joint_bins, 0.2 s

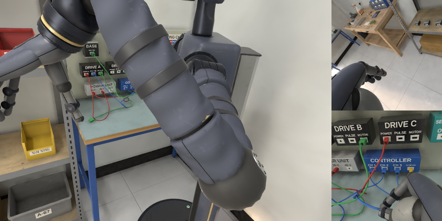R joints -55 9 59 125 58 -40 44, 219 -544 146, 63 22 -75, 34 -94 0, 0, tips 15 41 125, 17 51 125, 6 45 62, -10 43 56, -22 42 51. L joints 5 83 43 112 88 -102 17, 389 470 482, 0 0 -100, -100 0 0, 96, tips 15 12 123, 21 -106 124, 4 -106 125, -13 -107 122, -28 -104 102. Torso joints 794. Base. Camera 209 787 666, -7 -89 -46, -100 3 9

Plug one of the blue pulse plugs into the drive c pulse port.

127 127 128 129 129 129 127 0 128 128 128 128 128 128 128 128 128 128 128 128 128 128 128 128 128 128 128 128 128 128 255 128 128 128 128 128 128 128 128 128 128 128 128 128 128 128 128 128 128 128
